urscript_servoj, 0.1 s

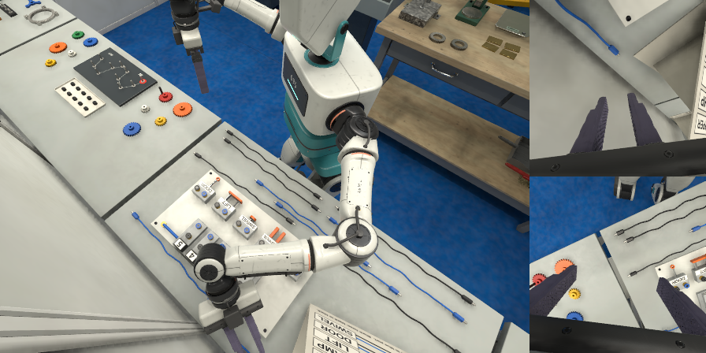R joints 115 30 -77 90 -66 115 -112, 419 -137 1176, 0 0 -100, 0 100 0, 128. L joints 100 64 -100 77 -129 105 103, 471 645 1025, -11 70 -71, -99 -12 3, 32. Torso joints 356. Base. Camera 430 606 1767, -15 -47 -87, -96 29 0
servoj([2.0072, 0.5235, -1.3352, 1.5703, -1.1565, 2.0008, -1.9571]) # right
rq_move(0) # right
servoj([1.7476, 1.1155, -1.7417, 1.3425, -2.2448, 1.8369, 1.7953]) # left
rq_move(190) # left
set_torso([0.356])
set_base([0.000, 0.000, 0.0000])

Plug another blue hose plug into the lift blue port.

servoj([1.7463, 1.1175, -1.7405, 1.3442, -2.2462, 1.8359, 1.8028]) # left
set_base([0.000, 0.000, -0.0004])
